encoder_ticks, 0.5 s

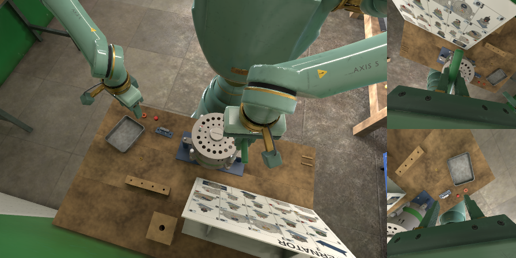R joints 110 63 -116 119 -117 89 -127, 404 -297 982, 0 0 -100, -41 -91 0, 58. L joints 127 13 -119 93 145 -83 103, 464 42 1092, 0 0 -100, 21 -98 0, 14. Torso joints 359. Base. Camera 675 -20 1574, -40 -11 -91, -28 96 0
3301,2765,723,3407,712,3062,605,58,3493,2191,690,3104,3696,1106,3215,14,359,0,0,2048

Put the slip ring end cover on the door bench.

3301,2765,723,3407,712,3061,606,58,3542,2164,626,3102,3747,1161,3757,0,359,0,0,2048
